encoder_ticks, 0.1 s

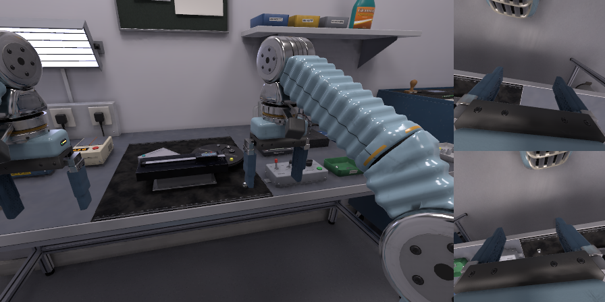R joints -30 13 -7 57 -19 116 16, 424 -203 924, 0 0 -100, 0 100 0, 94. L joints -27 13 -3 57 -20 116 16, 425 202 924, 0 0 -100, 0 100 0, 94. Torso joints 213. Camera 62 -21 1152, 89 -21 -40, -22 -97 0
1709,2199,1973,2699,1833,3373,2228,94,1735,2198,2011,2701,1825,3373,2235,94,213

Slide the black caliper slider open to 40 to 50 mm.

1716,2194,1982,2715,1832,3363,2232,94,1739,2193,2014,2716,1825,3364,2238,94,240
